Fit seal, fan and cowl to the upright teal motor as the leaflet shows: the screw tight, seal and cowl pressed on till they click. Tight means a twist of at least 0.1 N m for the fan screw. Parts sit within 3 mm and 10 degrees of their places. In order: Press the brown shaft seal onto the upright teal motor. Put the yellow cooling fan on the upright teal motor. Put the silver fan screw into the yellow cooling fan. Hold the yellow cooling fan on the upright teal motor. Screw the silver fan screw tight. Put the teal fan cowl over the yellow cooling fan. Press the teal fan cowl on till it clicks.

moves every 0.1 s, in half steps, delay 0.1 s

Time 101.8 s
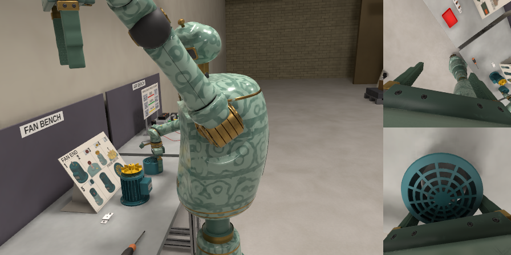C516 R440672659500600500465500594109e503591632 L454505367500600500452500588110e478489423

R497398471500496500500
R494394457500496500500
R491400442498496499500
R489408431
R488416422498496499500
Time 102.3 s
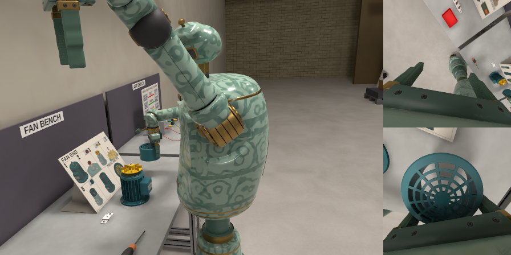C516 R438647646500600500463500593109e509580637 L454505367500600500452500588110e478489423

R486424415
R484430410498496499500
R484438405498496499500
R483446401498496499500
R483452396
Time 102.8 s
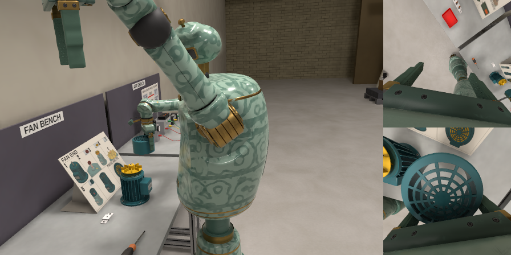C516 R434630623500600500460500592108e505575639 L454505367500600500452500588110e478489423

R481458391498496499500
R480464389
R482472394497496501500
R489486420497496501500
R493496452
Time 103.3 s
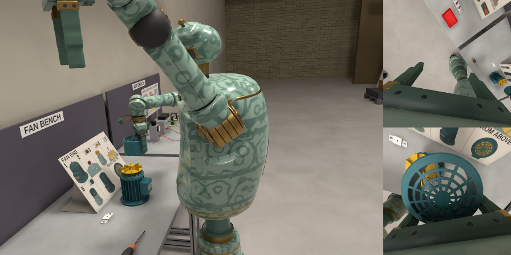C516 R430622598501600501457500590108e488566641 L454505367500600500452500588110e478489423

R495500468
R495500470
R495500468499498502500e473474498
R495500470e476492495
R496500473e483514495
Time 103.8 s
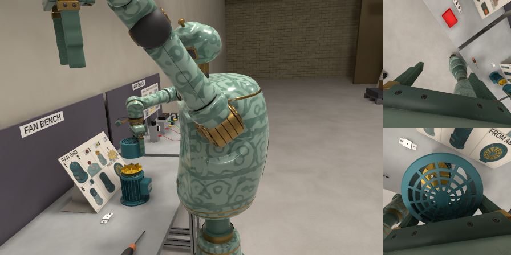C516 R429623590500600500456500590108e480560640 L454505367500600500452500588110e478489423

R496506473e480536490
R495524468
R493532469500498500500
R495522481
R498506493
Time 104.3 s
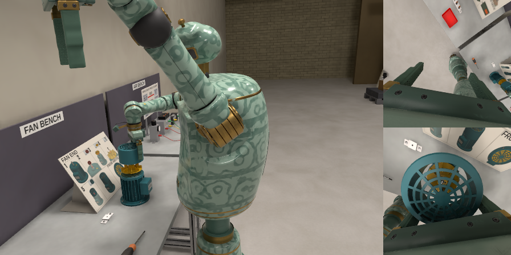C516 R428628583500600500456500590108e476573637 L454505367500600500452500588110e478489423

hold
hold
hold
hold
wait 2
R501514498
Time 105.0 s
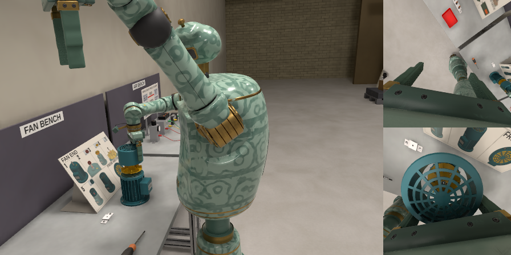C516 R428628583500600500455500590108e476573637 L454505367500600500452500588110e478489423

R500530496500498500500
R500546496
R498552499
R500554500
R502550501
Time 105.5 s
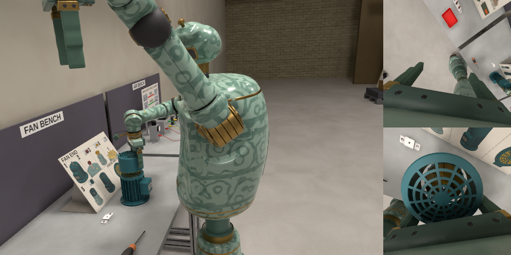C516 R427640583501600500455500589108e477579635 L454505367500600500452500588110e478489423

R500542500
R500530500
R502516501
hold
R500502500
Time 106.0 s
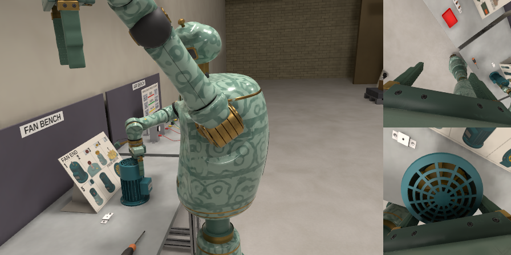C516 R428646582500600500455500589108e478583634 L454505367500600500452499588110e478489423

hold
hold
R500502500500500500510
hold
R502498501
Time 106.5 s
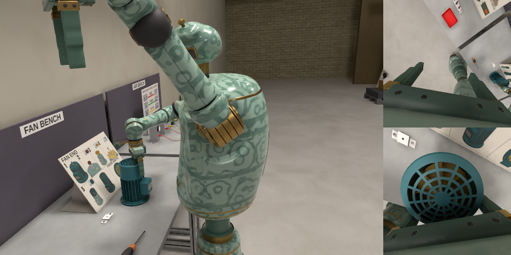C516 R427647582501600500455500589110e478583633 L454505367500600500452500588110e478489423

R507480503
R511462504
R507444503
R500436500
R483444493
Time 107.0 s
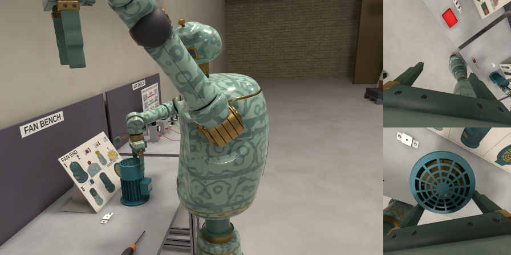C516 R429636583500600500455500589110e477576636 L454505367500600500452500588110e478489423

R470464484
R462484481
R464494482
R477498489
R491500494499500502500
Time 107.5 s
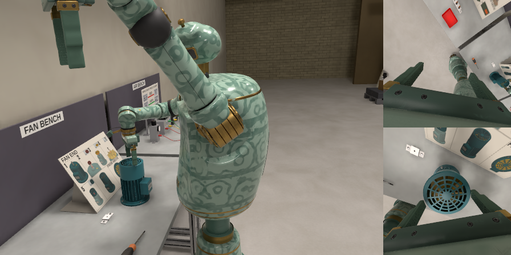C516 R420631579501600501455500589110e470581632 L454505367500600500452500588110e478489423

hold
R502500501500500500482
hold
hold
hold
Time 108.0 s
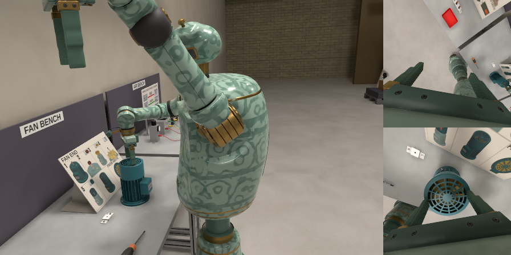C516 R420631579500600500455500589092e470581632 L454505367500600500452500588110e478489423

hold
R502508501
R502518501
R500516500
hold
hold
